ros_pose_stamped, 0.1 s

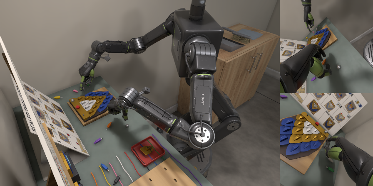R 586 -22 63, 3 2 -100, 71 70 3, 0, tips 33 78 94, 29 110 121, 5 40 64, -10 37 59, -22 38 55. L 383 254 67, 1 0 -100, -59 81 0, 16, tips 18 -26 106, 17 -69 107, 6 -44 74, -10 -41 66, -21 -39 60. Base. Camera 293 935 753, 0 -78 -63, -100 2 -2
right_pose: {position: {x: 0.5858, y: -0.0218, z: 0.0634}, orientation: {x: 0.388, y: 0.922, z: 0.016, w: 0.008}}
right_gripper: {position: 0.0000}
right_thumb: {thumb_x: 0.0332, thumb_y: 0.0779, thumb_z: 0.0940}
right_index: {index_x: 0.0288, index_y: 0.1100, index_z: 0.1214}
right_middle: {middle_x: 0.0054, middle_y: 0.0403, middle_z: 0.0636}
right_ring: {ring_x: -0.0099, ring_y: 0.0374, ring_z: 0.0589}
right_little: {little_x: -0.0218, little_y: 0.0379, little_z: 0.0547}
left_pose: {position: {x: 0.3833, y: 0.2540, z: 0.0667}, orientation: {x: -0.310, y: 0.951, z: 0.000, w: 0.004}}
left_gripper: {position: 0.0159}
left_thumb: {thumb_x: 0.0175, thumb_y: -0.0256, thumb_z: 0.1064}
left_index: {index_x: 0.0170, index_y: -0.0690, index_z: 0.1074}
left_middle: {middle_x: 0.0061, middle_y: -0.0440, middle_z: 0.0737}
left_ring: {ring_x: -0.0100, ring_y: -0.0406, ring_z: 0.0658}
left_little: {little_x: -0.0211, little_y: -0.0389, little_z: 0.0597}
base: {forward: 0.0000, left: 0.0000, turn_left: 0.000}

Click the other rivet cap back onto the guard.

right_pose: {position: {x: 0.5862, y: -0.0221, z: 0.0630}, orientation: {x: 0.388, y: 0.922, z: 0.015, w: 0.008}}
right_thumb: {thumb_x: 0.0330, thumb_y: 0.0781, thumb_z: 0.0943}
right_index: {index_x: 0.0290, index_y: 0.1101, index_z: 0.1212}
right_ring: {ring_x: -0.0100, ring_y: 0.0374, ring_z: 0.0588}
right_little: {little_x: -0.0216, little_y: 0.0380, little_z: 0.0548}
left_pose: {position: {x: 0.3634, y: 0.2650, z: 0.0475}, orientation: {x: -0.308, y: 0.951, z: 0.002, w: 0.001}}
left_gripper: {position: 0.0161}
left_thumb: {thumb_x: 0.0175, thumb_y: -0.0255, thumb_z: 0.1064}
left_index: {index_x: 0.0167, index_y: -0.0690, index_z: 0.1073}
left_middle: {middle_x: 0.0061, middle_y: -0.0441, middle_z: 0.0736}
left_ring: {ring_x: -0.0101, ring_y: -0.0406, ring_z: 0.0659}
left_little: {little_x: -0.0208, little_y: -0.0389, little_z: 0.0597}
base: {forward: 0.0001, left: 0.0000, turn_left: 0.000}
